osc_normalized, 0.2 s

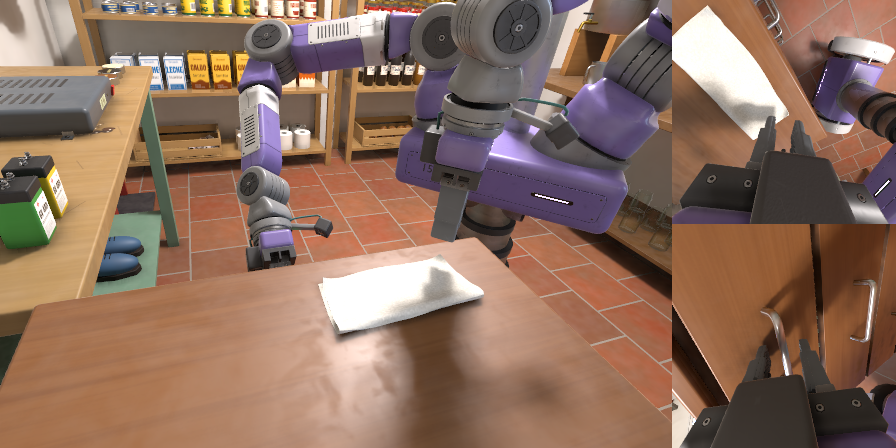R 489 -220 702, 62 61 -50, -35 -35 -87, 40. L 404 -37 884, 0 0 -100, -100 -4 0, 23. Camera 835 11 1137, -76 -35 -54, -45 89 6

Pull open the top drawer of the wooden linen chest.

[-0.002, 0.002, -0.001, 0.000, 0.000, 0.000, 1.00, 0.000, -0.001, 0.000, 0.000, 0.000, 0.000, 0.51]
